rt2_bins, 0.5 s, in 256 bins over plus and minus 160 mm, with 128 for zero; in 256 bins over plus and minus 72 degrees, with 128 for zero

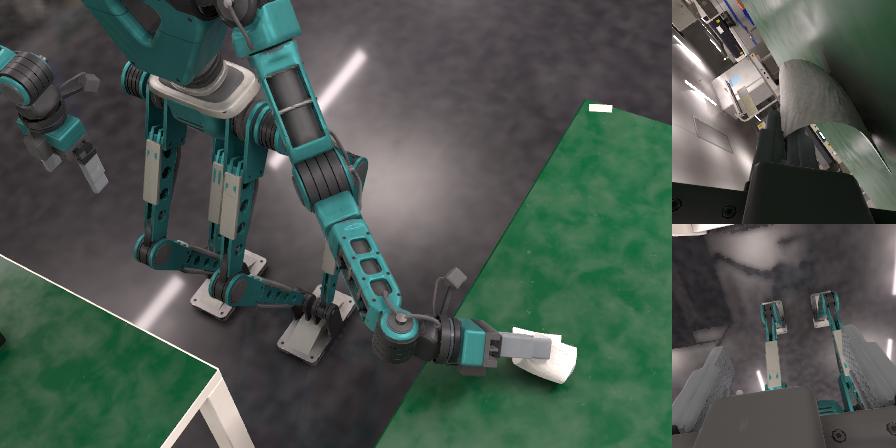R 346 29 907, 0 0 -100, 0 -100 0, 94. L 249 803 812, -50 83 -25, -48 -50 -72, 6. Camera 889 1021 1980, -47 -40 -79, -52 85 -12

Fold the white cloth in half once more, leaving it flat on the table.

0 128 128 128 128 128 128 0 118 116 118 137 87 163 254
